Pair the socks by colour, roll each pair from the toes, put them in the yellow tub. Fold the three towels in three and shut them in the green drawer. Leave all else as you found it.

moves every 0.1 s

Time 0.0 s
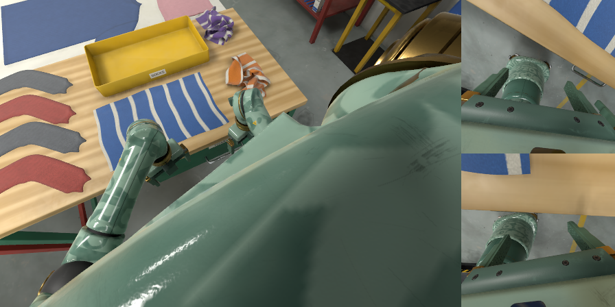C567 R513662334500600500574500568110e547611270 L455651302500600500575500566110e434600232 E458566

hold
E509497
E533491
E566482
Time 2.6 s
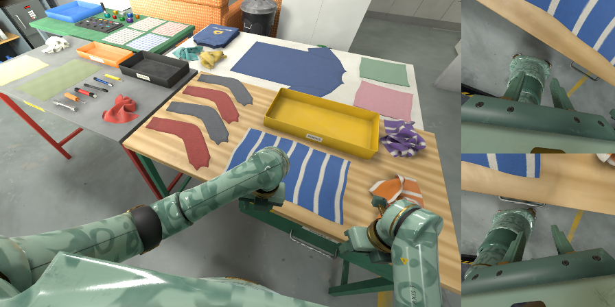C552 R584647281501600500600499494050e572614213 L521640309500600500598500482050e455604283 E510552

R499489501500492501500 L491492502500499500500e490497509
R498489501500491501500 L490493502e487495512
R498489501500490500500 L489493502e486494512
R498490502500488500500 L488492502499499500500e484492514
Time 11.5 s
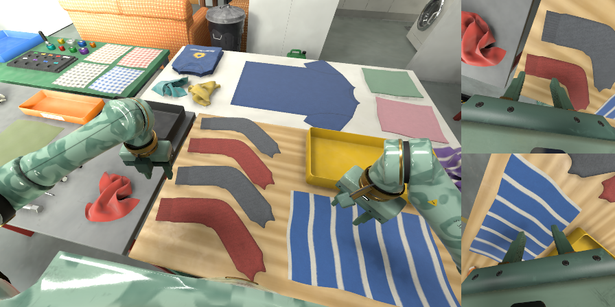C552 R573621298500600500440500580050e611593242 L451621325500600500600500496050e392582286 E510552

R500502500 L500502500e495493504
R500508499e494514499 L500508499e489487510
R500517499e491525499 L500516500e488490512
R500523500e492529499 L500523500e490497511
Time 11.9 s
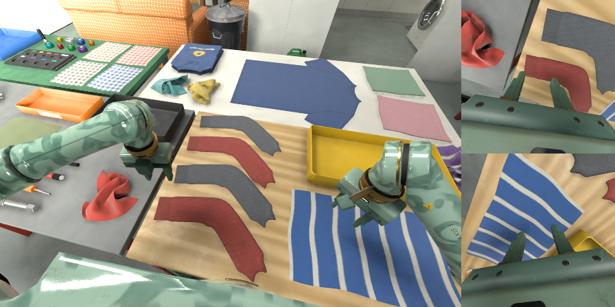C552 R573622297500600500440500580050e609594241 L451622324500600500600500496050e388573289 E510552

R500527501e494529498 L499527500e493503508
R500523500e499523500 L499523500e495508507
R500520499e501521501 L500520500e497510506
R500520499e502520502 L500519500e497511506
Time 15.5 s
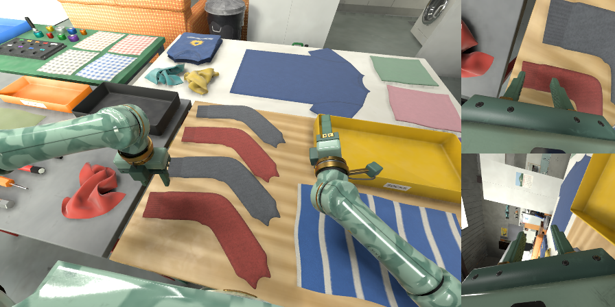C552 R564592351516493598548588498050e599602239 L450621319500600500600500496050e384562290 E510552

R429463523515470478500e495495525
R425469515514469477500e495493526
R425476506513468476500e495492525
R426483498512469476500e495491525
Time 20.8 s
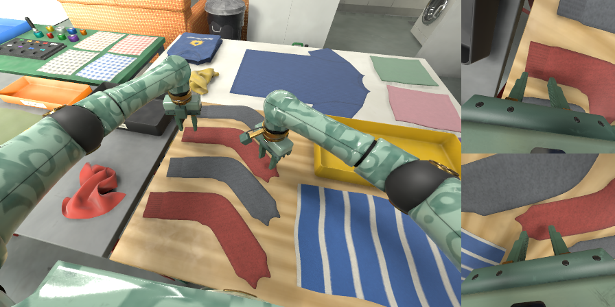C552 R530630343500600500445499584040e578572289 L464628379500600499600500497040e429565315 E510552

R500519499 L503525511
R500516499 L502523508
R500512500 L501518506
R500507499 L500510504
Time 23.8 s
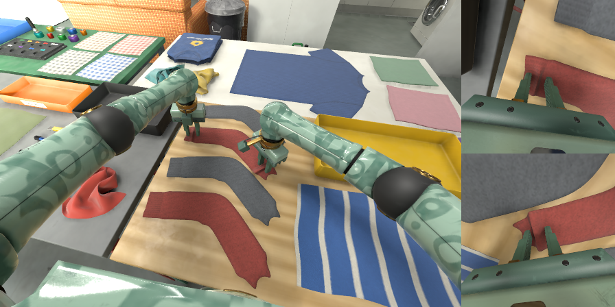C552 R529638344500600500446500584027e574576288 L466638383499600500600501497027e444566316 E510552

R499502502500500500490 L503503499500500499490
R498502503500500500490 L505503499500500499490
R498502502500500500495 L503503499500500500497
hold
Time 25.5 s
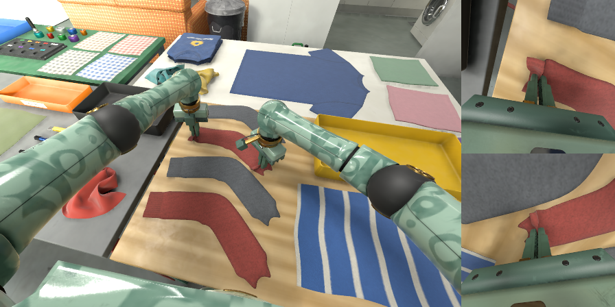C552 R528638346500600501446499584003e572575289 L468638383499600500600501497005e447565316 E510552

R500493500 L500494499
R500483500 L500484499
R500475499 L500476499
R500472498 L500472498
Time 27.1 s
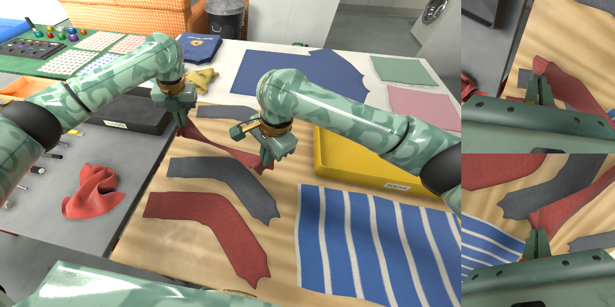C552 R523608326500600501446499584003e586561291 L464608362500600501600500497005e413560313 E510552

R493499470 L493499470
R494500470 L494501470
R494501470 L494501470
R494501470 L493501470
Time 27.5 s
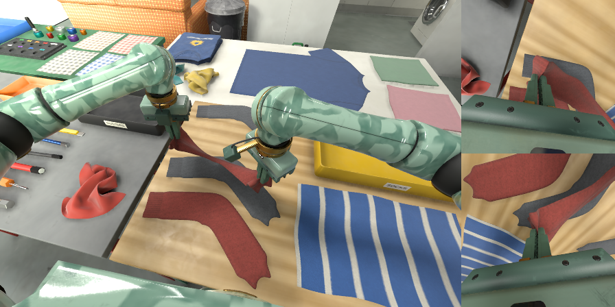C552 R520608313500600501446499584003e589560290 L460608349500600500600500497005e403560308 E510552

R494501471e501502499 L493502470
R494501472 L494502472
R494502475 L495502475
R495501479 L495501478
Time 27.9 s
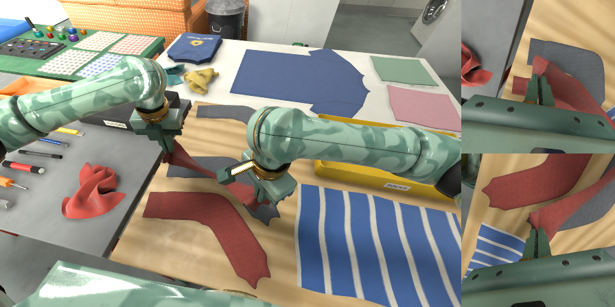C552 R518608301500600501446499584003e589561290 L458608338500600500600500497005e395559303 E510552

R496501483 L496501483
R498501487 L497501488
R499500494 L499501494
hold
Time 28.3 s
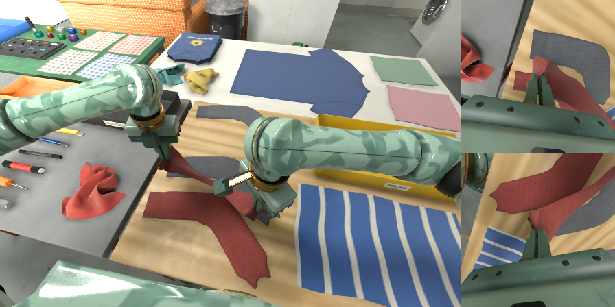C552 R517609297500600501446499584003e589560290 L457609333500600500600500497005e392559301 E510552

R500500500
hold
hold
hold
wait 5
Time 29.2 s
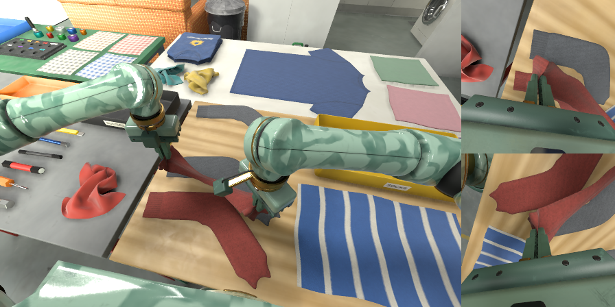C552 R517609297500600500446499584003e589560290 L457609334500600500600500497005e392559301 E510552

R499502496 L499502495
R498504492 L498505491
R498507489 L497507489
R497509488 L497508487
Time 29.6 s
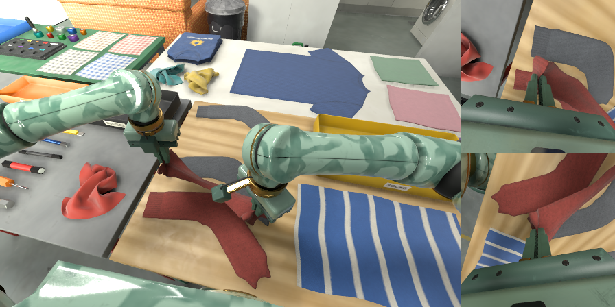C552 R516611294500600501446499584003e588562290 L456611331500600500600500497005e391559299 E510552

R497510487 L497510486
R497510486e497512496 L497510486
R497511486 L497511485e494508490
R497512487 L497512485
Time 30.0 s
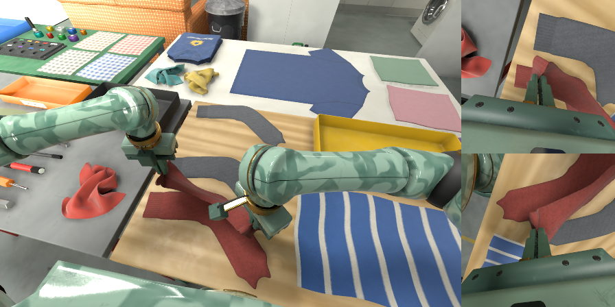C552 R515616288500600500446500584003e587567289 L455616324500600500600500497005e388562295 E510552

R497513487 L497513486
R497514486 L496514487
R498515487 L496515487
R498515488 L497515486
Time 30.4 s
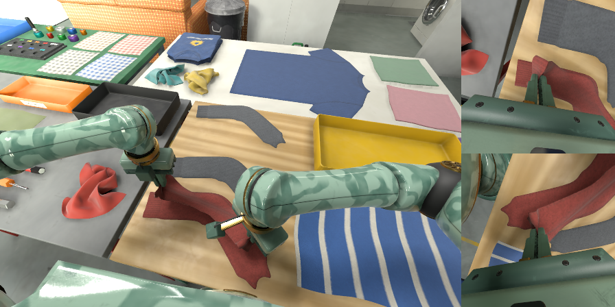C552 R514622283500600500446500584003e586572287 L453622319500600500600500497005e386565292 E510552

R498515489 L498515488
R498515491 L498515491
R499515493 L498515492
R499515493 L498515492
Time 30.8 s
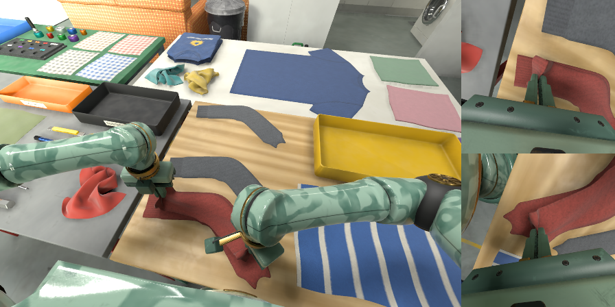C552 R513629279500600500446500584003e585577284 L452629314500600499600500497005e385567288 E510552

R499515493e499515491 L499515493
R499514494 L499514494
R500511497 L499510495
R500507498 L499507497
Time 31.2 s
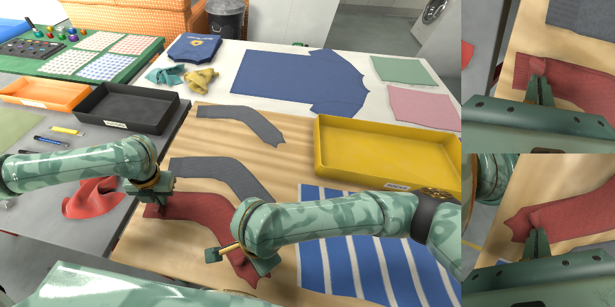C552 R512635277500600500446500584003e584582280 L451635312500600500600500497005e384570286 E510552

R500503498 L500504498
hold
hold
R500500500
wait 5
R500501499 L500501499
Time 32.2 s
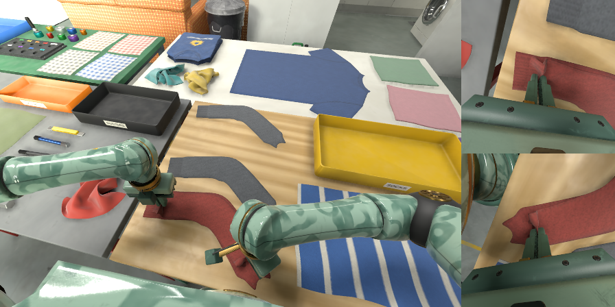C552 R512636276500600500446500584003e584583280 L451636311500600500600500497005e384570286 E510552

R500502500 L500502499
R500503500 L500503500
R500503500 L500503500
R500503499 L500503500
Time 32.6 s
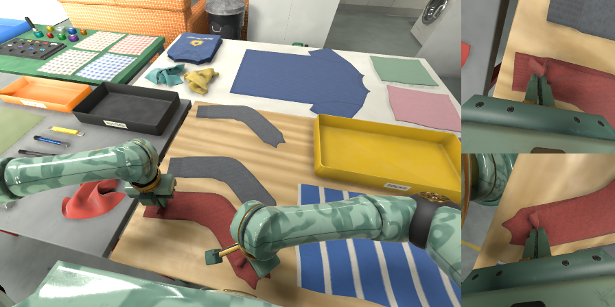C552 R512637276500600500446500584003e584584279 L451637311500600499600500497005e384571286 E510552

L500503500
R500501500
hold
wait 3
R502501498500500500514 L498502500501500500511
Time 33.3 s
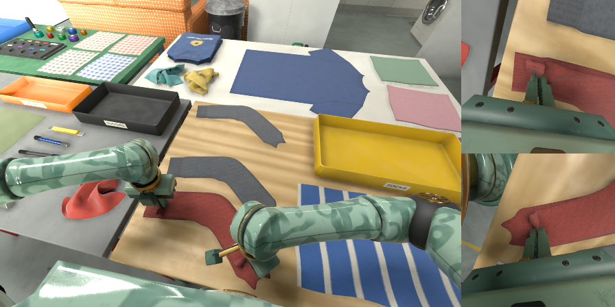C552 R512637276500600500446499584003e584584279 L451637311500600499600500497005e384571286 E510552

R503501496500500500513 L496502500
hold
L498501499
hold
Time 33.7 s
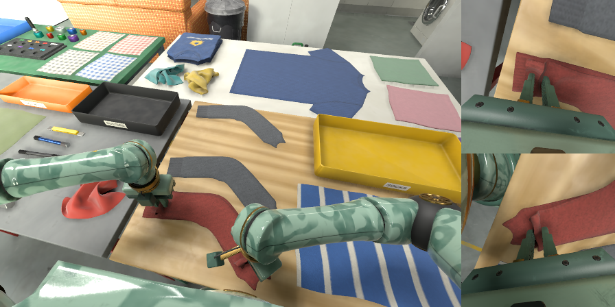C552 R513637275499600501446499584016e585584279 L450637311500600500600500497016e384570285 E510552

hold
hold
hold
R500501500500500500512 L497502500499500500512
L495501500
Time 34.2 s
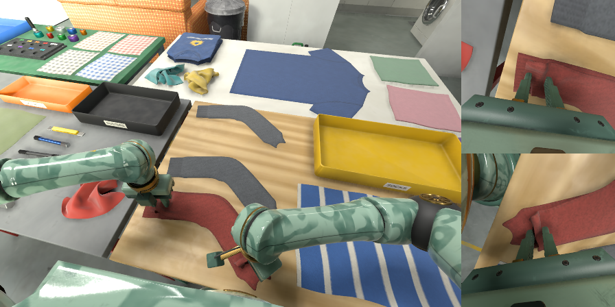C552 R513637275499600501446499584018e585584279 L450638311500600500600500497026e383570285 E510552

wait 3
L499501499
hold
hold
R500500500500500499518 L497501500501500501514
L494501500
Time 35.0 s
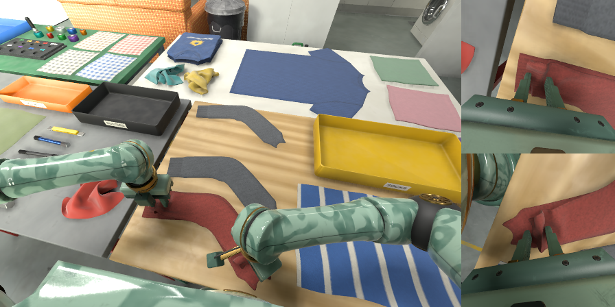C552 R513638275500600500446500584030e585584279 L449638311500600500600500497036e382570284 E510552

R500501500 L496501499500501500500
hold
hold
L499501500
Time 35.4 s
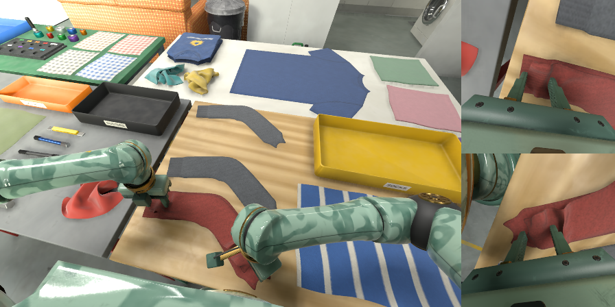C552 R513638275500600500446500584046e585584279 L448638311500600501600500496042e382569284 E510552

hold
hold
R500500500499500500500e500504497
Re500514488
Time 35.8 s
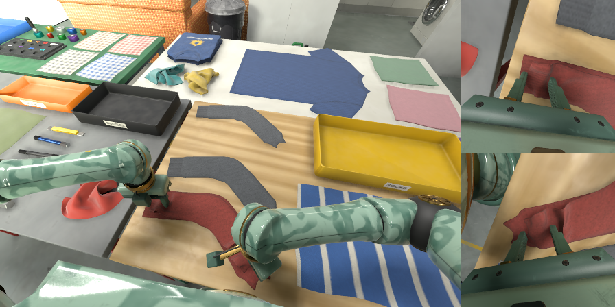C552 R513637275500600500446500584046e585584279 L448638311500600500600500496042e382569284 E510552

Re498525478
R499501499e496528473
Re494528471
Re492527470
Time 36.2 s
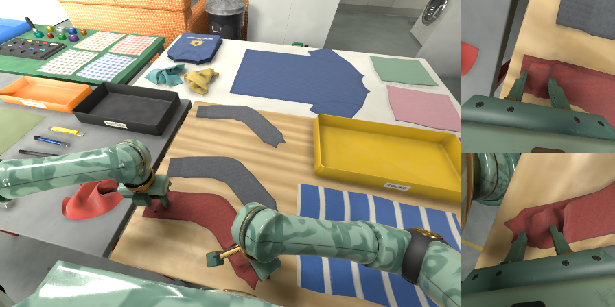C552 R513638275500600499446500584046e583595268 L448638311500600500600500496042e382569284 E510552

Re490525470
R500496500e492515481 L500497500
R500490501e497501500 L500490500
R500484502e502489517 L500484500
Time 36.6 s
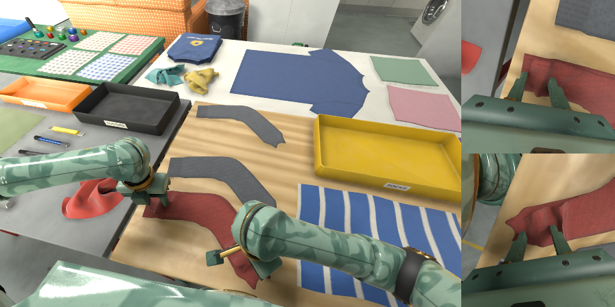C552 R513635275500600500446500584046e581601261 L448635311500600500600500496042e382568284 E510552

R501481503e505479527 L500481501
R504480507e508475529 L502480505
R508481512e510477523 L503481510
R515482519 L506482519
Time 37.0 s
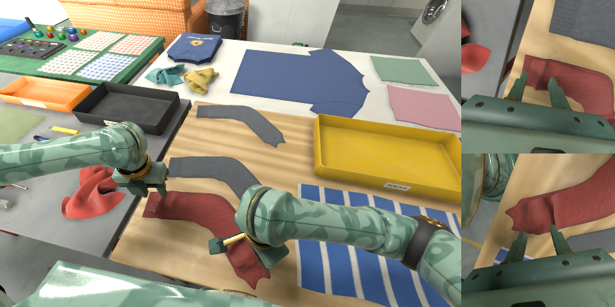C552 R516626280500600500446500584046e584592272 L449626315500600501600500496042e382565286 E510552

R522482528 L508482530
R526484534 L510484537
R527486539e518488500 L512486541
R522491539e510494499 L511490540
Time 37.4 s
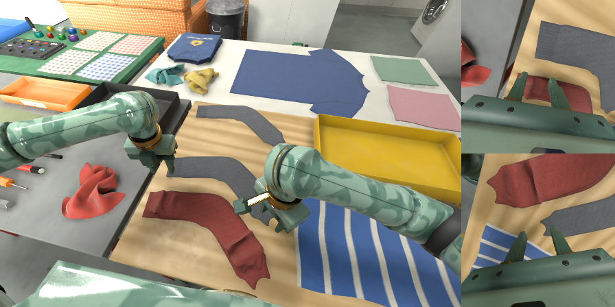C552 R527620295500600500446500584046e592585275 L453620331500600500600500496042e389564295 E510552

R515495537e502497501 L510495536501499500500
R510498538 L509498534503499500500
R508499539e495494508 L509499534505500500500
R508500540e494493510 L509500535508500500500
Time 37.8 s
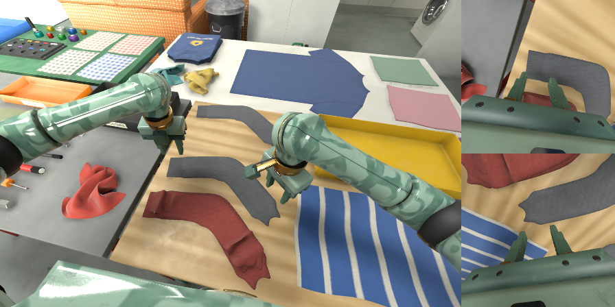C552 R532619313500600499446501584046e592582277 L458619347500600504600500497042e398565302 E510552

R509500541 L509500535510499500500
R508500541 L508500535511499500500
R508499542 L508499536513499500500
R507500539 L508499533513499500500
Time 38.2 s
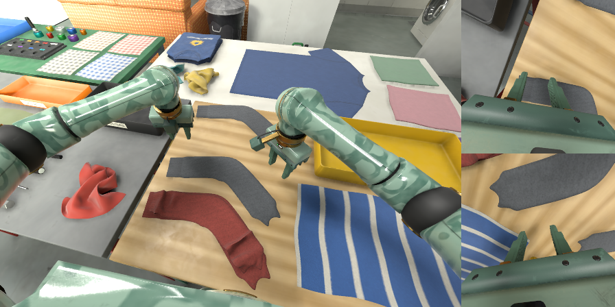C552 R536619331500600499446501584046e586580281 L462619363500598521600501498042e405567306 E510552

R507500537 L508499532513499500500
R506500533e481497508 L506499528513499500500
R505500529e481496508 L506499524512499500500
R504500523 L504500519510500500500
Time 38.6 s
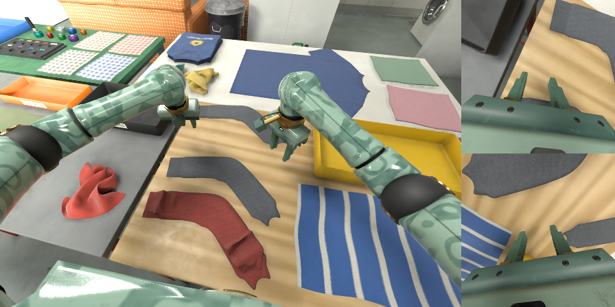C552 R539619345500600499446501584046e578578286 L465618375499593536600501500042e410569307 E510552

R503499518 L503500514508500499500
R502500511 L502499509506500500500
L501499503503500500500
hold
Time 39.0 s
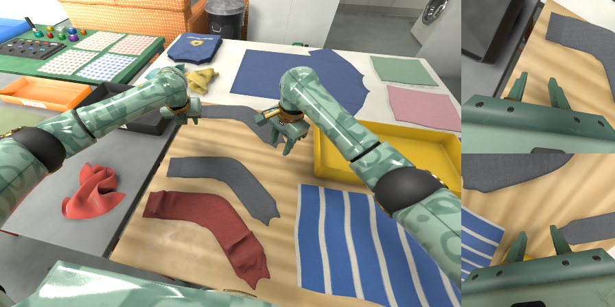C552 R539619349500600500446500584046e575576288 L465618378500591542600501500042e411570307 E510552

hold
R500500500501499500490 L500500501501500500494
R500501506503497497500 L502502507502500500500
R500503511506496493500 L504503513503500500500
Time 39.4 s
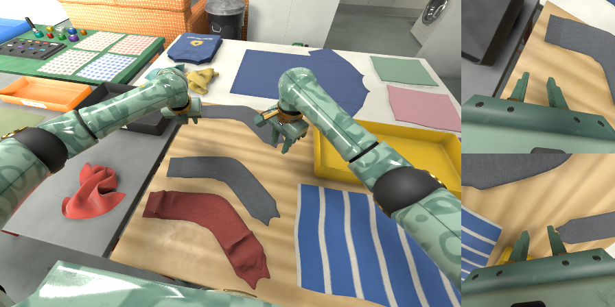C552 R539619351503600503443500582036e574576288 L466619380500590544600500500036e411571308 E510552

R500504514508495491500 L504504518505501500500
R500505516509494490500 L504504520506501500500
R500505518510494489500 L506505521506501500500
R501505519511493489500 L506506523506501500500
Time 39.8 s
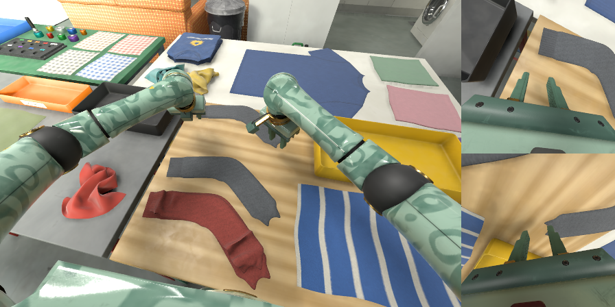C552 R540622359518597517436498577036e570575289 L469622390500586551600500499036e417572309 E510552

R500506519511493489500 L506506524506501500500
R500507519511494489500 L506506523507501500500
R500506519511493489500 L506507522507501500500
R500506519511493489500 L505507522506501500500
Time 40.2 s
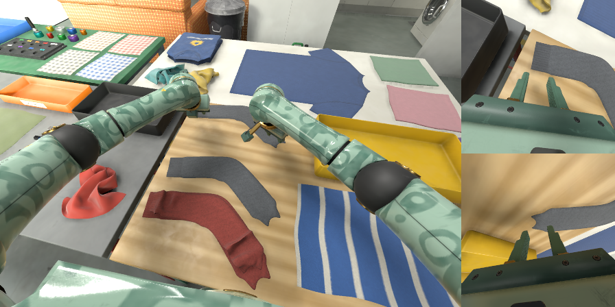C552 R540625367532588535428499569036e566574290 L471625400501581558600501497036e425573311 E510552

R500506518510494490500 L505507521505500500500
R499506516509495492500 L505507519505500500500
R500507513507496494500 L504507516505501500500
R500507510505497495500 L503507513
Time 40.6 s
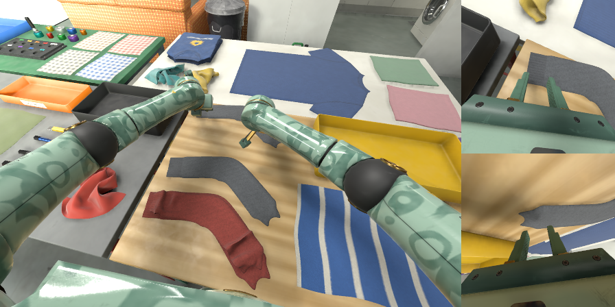C552 R540628374539580546423500564036e561574291 L473629408502577563600501497036e433572313 E510552

R500507508503498497500 L503507510502500500500
R500507507502499498500 L502507507
R501508505 L501508505
R501508503 L501508504
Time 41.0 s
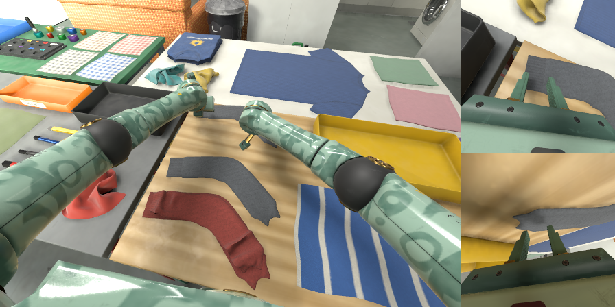C552 R540632377540578549423501563036e556573291 L474632411501577564600501497036e441571313 E510552

R501509503 L501509503
R501508503 L501509503
R500507502 L501508503
R500507502 L500506502
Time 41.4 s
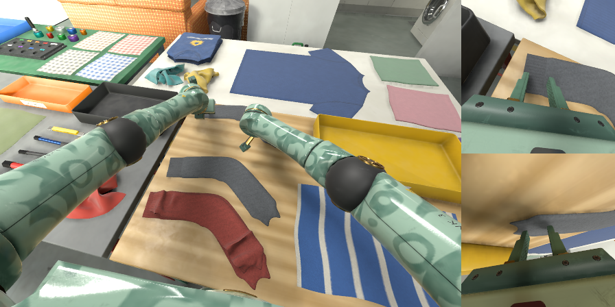C552 R541636378540578549423501563036e553572291 L474636413502577564600501497036e448570313 E510552

R500505501 L500504501
R500503501 L500503500
L500503499
R500502500 L500503499500500500500
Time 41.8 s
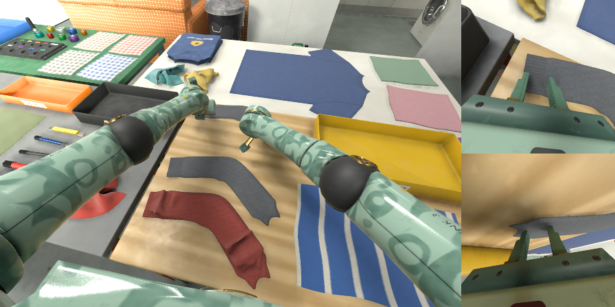C552 R541637379540577549423500563036e550572291 L474637414502576565600500497036e452569314 E510552

hold
hold
R498502501500500501490 L502503499499500500490
R497502502500500501490 L504503499499500500490
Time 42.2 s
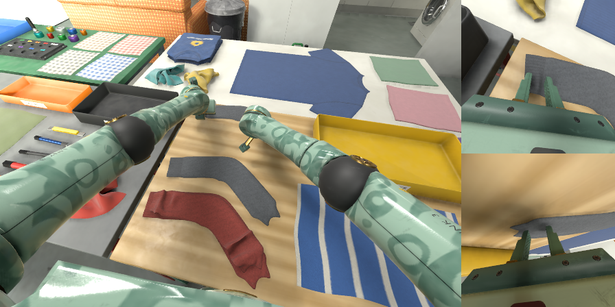C552 R540637379540577549422500563026e549572291 L475637414502576565600501497026e453569314 E510552

R498502502 L503503499500500500497
R499502501499500500497
L499503499499500500500
hold
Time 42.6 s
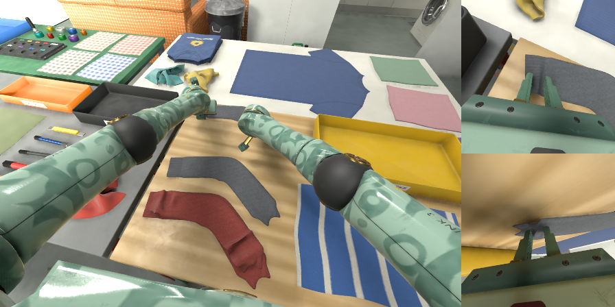C552 R540637380540578549423500563023e547571291 L476637414502576565600500497023e454569314 E510552

hold
hold
R499502501500500500490 L502503499499500500490
R497502502 L504503499
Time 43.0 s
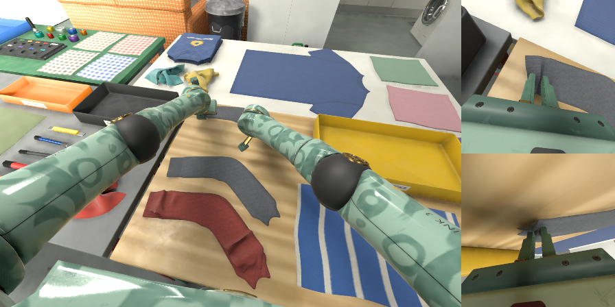C552 R539637380540577549423500563013e546570291 L476637414502576565600500497013e456568314 E510552

R498502502500500500497 L503503499500500500497
hold
L500503499499500500500
R500502500
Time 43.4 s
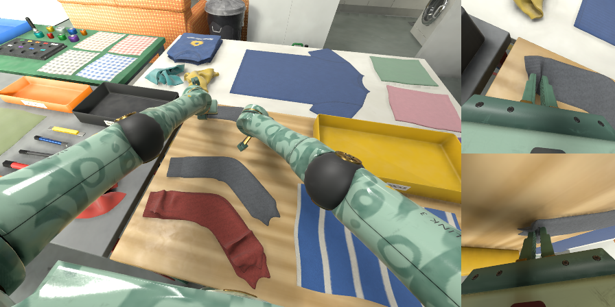C552 R539637381540577549422500563010e542569291 L477637414502576565600500497010e458568314 E510552

hold
hold
R500502499499500501505 L500503499499500500505
hold
R500502500500500500492 L501503498499500500495
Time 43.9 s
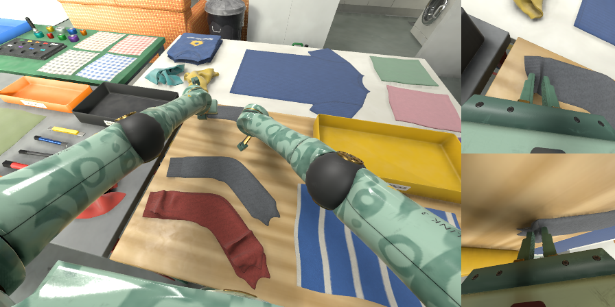C552 R539637381540577549422500563015e543569291 L477637414502576565600500497015e458567313 E510552

R498502501500500500492e479492498 L502504498499500500492
R497501501500500500493e467487495 L503504498
L502504498500500500495
hold
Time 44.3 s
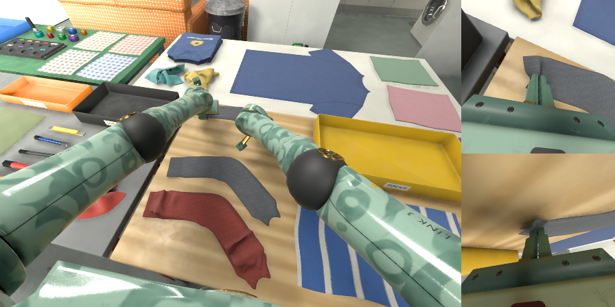C552 R538637381540577549422500563004e534566290 L478637414502576565600501497003e460567313 E510552

R501501500 L501504498499500500500
hold
hold
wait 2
Re507503501
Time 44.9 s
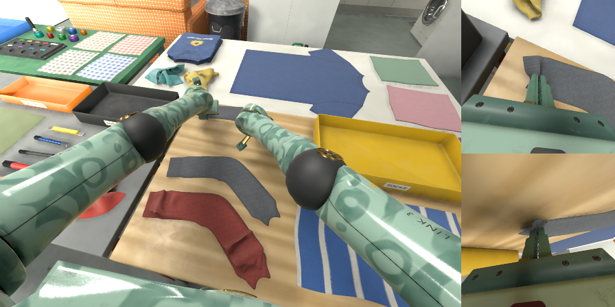C552 R538637381540577549422500563004e534566290 L478637414502576565600501497003e459567313 E510552

Re512504502
R500501500e515505503 L500503498
R499496500499500501500e533510506 L501497498e477506502
R500488498 L501489497
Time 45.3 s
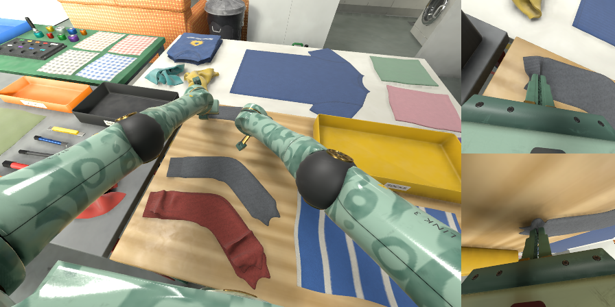C552 R537636381540578549422500563004e540568291 L478636413501576565600501497003e455568313 E510552

R499481494 L498482493
R498476490 L497475490
R499474488 L497473488
R499474487 L497474487
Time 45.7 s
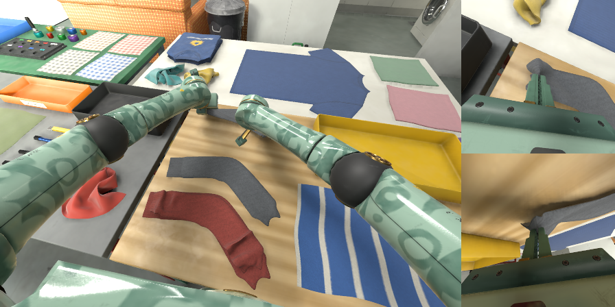C552 R537628378540578549422500563004e556571292 L477628410502576565600501497003e438570314 E510552

R498476486 L497477486
R497479484 L497479484
R496480480 L495479480
R495479476 L494479475
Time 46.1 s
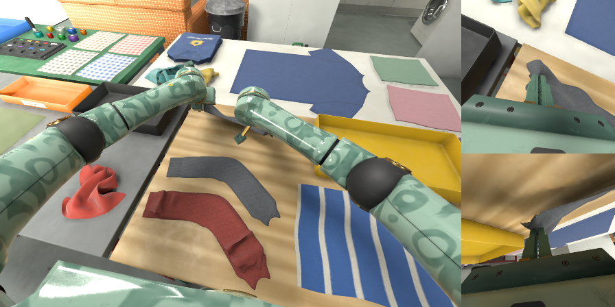C552 R535617370539578549422500563004e563574290 L476617402502576565600500496003e426570313 E510552

R494480472 L493481472
R494483469e508511493 L492483470
R494488470 L492487470
R494492471 L493492471e477498492
